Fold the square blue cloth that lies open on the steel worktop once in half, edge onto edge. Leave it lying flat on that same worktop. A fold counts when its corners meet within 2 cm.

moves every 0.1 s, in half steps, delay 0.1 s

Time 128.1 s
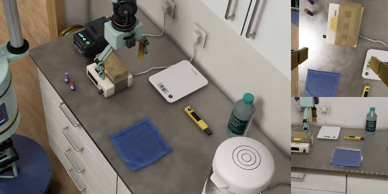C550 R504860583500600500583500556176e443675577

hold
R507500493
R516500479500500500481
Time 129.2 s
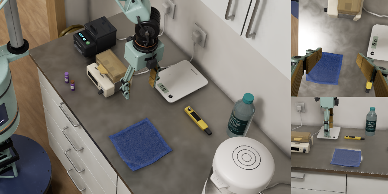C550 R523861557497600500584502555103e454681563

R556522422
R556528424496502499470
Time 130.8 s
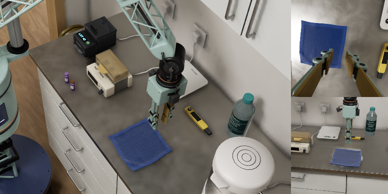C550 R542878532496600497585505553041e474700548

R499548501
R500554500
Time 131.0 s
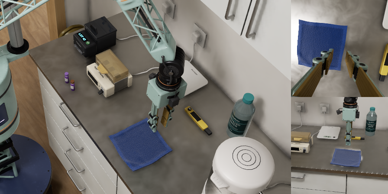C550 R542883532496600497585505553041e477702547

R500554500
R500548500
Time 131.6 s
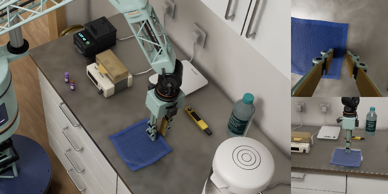C550 R542897532496600497585505553041e485711546

R500514500
R500518500
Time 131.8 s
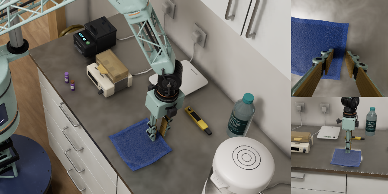C550 R542897532496600497585505553040e485712546

R500522500
hold
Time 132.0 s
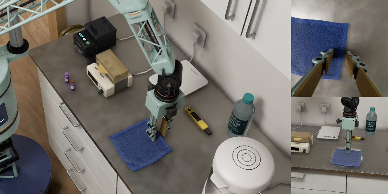C550 R542897532496600497585505553041e485712546

hold
R499514499501500499486
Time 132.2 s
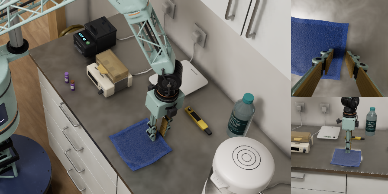C550 R542897532496600497585505553041e485712546

R496510499501500499473
hold
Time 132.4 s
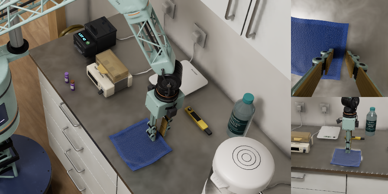C550 R542897532496600498585505553041e485712546

R500512500500500500463
hold
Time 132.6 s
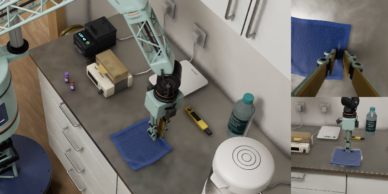C550 R542897532496600497585505553017e485712545

R501512501
R500510500
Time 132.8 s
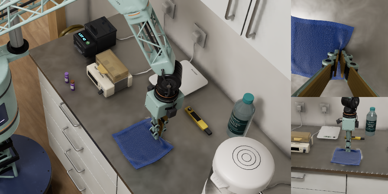C550 R542898532496600497585505553006e485712546

R500508500
R500506500
R500504500
R500492500
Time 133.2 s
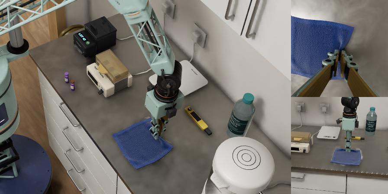C550 R542897532496600497585505553005e485712545

R497478497501500499500
R488460495
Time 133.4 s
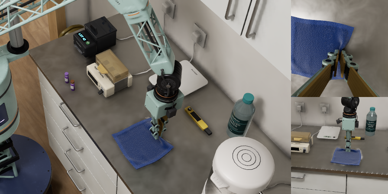C550 R542897532496600498585505553005e485711545

R480452490501500499500
R477458487
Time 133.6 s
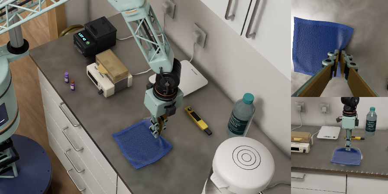C550 R541893531497600498585504553005e482708545

R479472487
R488486492
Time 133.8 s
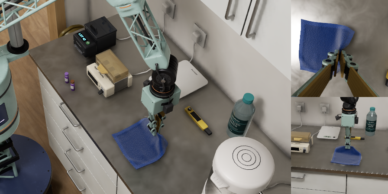C550 R538888530498600498585502553005e478704545

hold
hold
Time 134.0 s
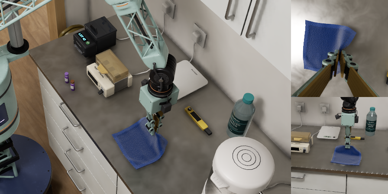C550 R536886529498600498585503553005e476702544

R500502500500500500500
hold
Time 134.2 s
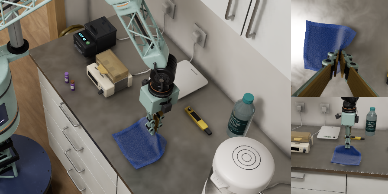C550 R537886529497600498585503553005e476702544

hold
hold
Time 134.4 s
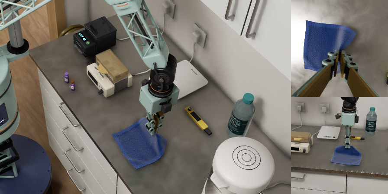C550 R537886529498600498585503553005e476702544

R490494494
R478488486
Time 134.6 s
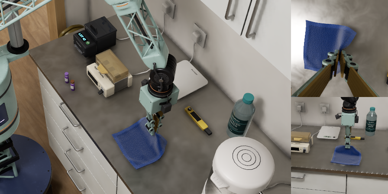C550 R537886529498600498585503553005e476702544

R462484477501500499500
R453486472
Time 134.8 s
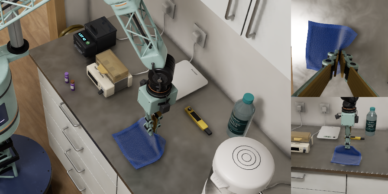C550 R534885527498600498585503553005e474701543

R448496468
R449508471501500501500
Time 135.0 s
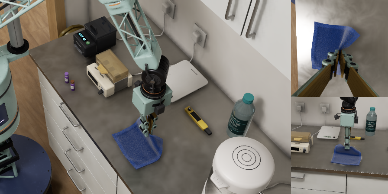C550 R529883524499600499585501553005e471698541

R453522472
R459530474500500500500
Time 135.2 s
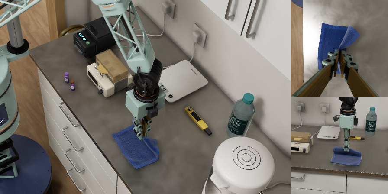C550 R523884521499600500585501553005e469697538

R469536481
R479536487500500500500
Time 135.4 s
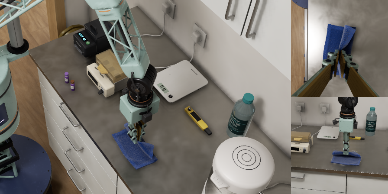C550 R519887518500600500585500553005e469697534

R487532494
R491526495
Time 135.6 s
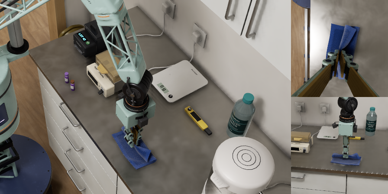C550 R516891517500600501585500553005e470699532

R496516496
R499510499
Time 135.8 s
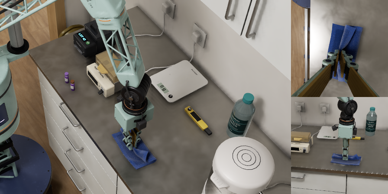C550 R515894516500600500585500553005e472701531

hold
hold
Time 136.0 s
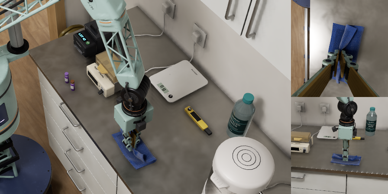C550 R515896516500600500585500553005e472702531

hold
hold
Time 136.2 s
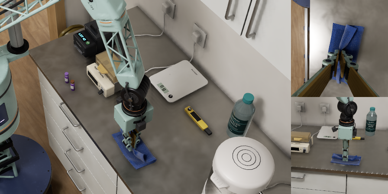C550 R515896516500600500585500553005e472702531

hold
R500498500500500500530
R500494500500500500540
R500486500500500500540
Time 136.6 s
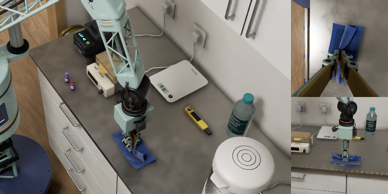C550 R515895516500600500585500553005e472702531

R500476500500500500540
R500458500500500500540
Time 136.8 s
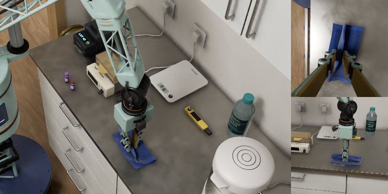C550 R515894516500600500585500553028e471701531

R500442500500500500540
R500422500500500500540
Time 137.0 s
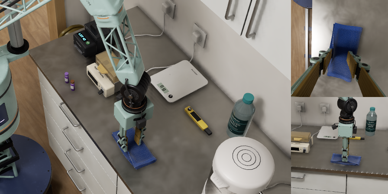C550 R515890516500600500585500553057e468698532

R501408499500500500540
R500410500500500500540
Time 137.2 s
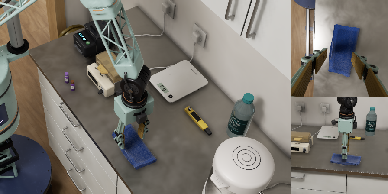C550 R515882516500600500585500553086e463693534

R500426500501500501540
R501448499500500503540
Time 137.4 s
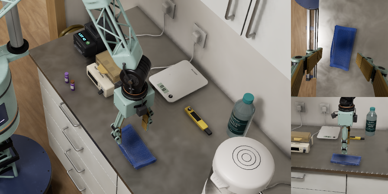C550 R515871516501600500585499553115e456686536

R501466499500500503540
R501484501501500501533
